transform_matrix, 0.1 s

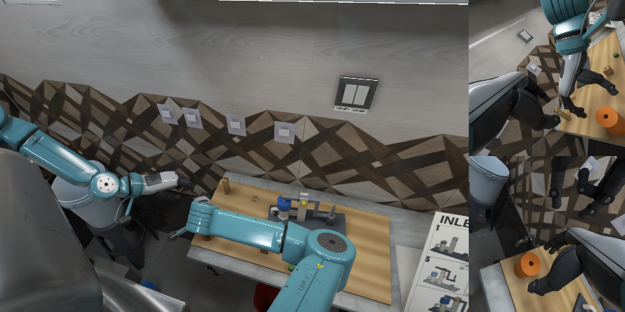R 400 18 102, 0 -1 -100, 86 50 -1, 74, tips 15 2 125, 24 91 126, 6 91 125. L 427 83 198, 36 -22 -91, -57 71 -40, 20, tips 15 -23 124, 15 -72 126, 7 -43 74. Base. Camera 57 -273 848, 62 29 -73, 33 -94 -9
right matrix: -0.504 0.864 -0.003 0.400 0.864 0.504 -0.005 0.018 -0.003 -0.006 -1.000 0.102; gripper: 0.074; thumb: 0.015 0.002 0.125; index: 0.024 0.091 0.126; middle: 0.006 0.091 0.125
left matrix: -0.736 -0.575 0.358 0.427 -0.665 0.712 -0.223 0.083 -0.127 -0.402 -0.907 0.198; gripper: 0.020; thumb: 0.015 -0.023 0.124; index: 0.015 -0.072 0.126; middle: 0.007 -0.043 0.074
base: 0.000 0.000 0.000

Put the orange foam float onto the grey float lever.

right matrix: -0.498 0.867 0.000 0.402 0.867 0.498 0.002 0.030 0.002 0.001 -1.000 0.083; gripper: 0.073; middle: 0.006 0.092 0.125
left matrix: -0.736 -0.574 0.358 0.427 -0.665 0.713 -0.224 0.083 -0.126 -0.403 -0.906 0.198; thumb: 0.016 -0.022 0.124; index: 0.015 -0.071 0.126
